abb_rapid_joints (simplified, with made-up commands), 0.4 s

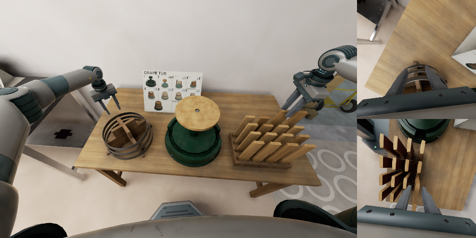R joints 79 79 -79 101 87 -90 -59, 515 -561 305, 0 0 -100, 99 -16 0, 36. L joints 78 34 -96 53 -88 75 53, 742 364 144, -4 -3 -100, 55 -84 0, 60. Torso joints 788. Base. Head -5 52. Camera 131 -7 786, 62 -5 -79, -8 -100 0
T_ROB_R: MoveAbsJ [78.9,78.7,-79.5,100.6,87.4,-89.9,-59.2], v10, fine, tool0;
T_ROB_R: g_MoveTo 35.8;
T_ROB_L: MoveAbsJ [77.8,34.1,-96.2,53.4,-88.0,74.9,52.6], v10, fine, tool0;
T_ROB_L: g_MoveTo 60.2;
Set_torso [788.1];
Set_base [0.0,0.0,0.0];
Set_head [-4.6,51.6];

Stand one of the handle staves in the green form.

T_ROB_R: MoveAbsJ [80.1,78.6,-78.6,100.6,88.1,-91.9,-59.1], v20, fine, tool0;
T_ROB_R: g_MoveTo 0.0;
Set_base [0.1,0.1,0.0];
